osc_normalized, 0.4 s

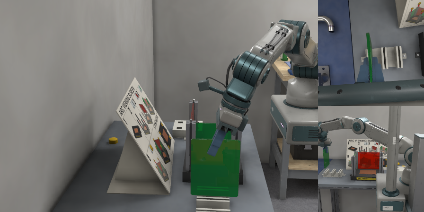R 448 633 209, 37 -1 -93, -4 -100 0, 4. Base. Camera 495 1586 619, 9 -95 -30, -100 -9 -2

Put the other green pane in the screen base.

[-0.003, -0.242, 0.248, 0.000, 0.000, 0.000, 0.99, 0.000, 0.000, 0.000]
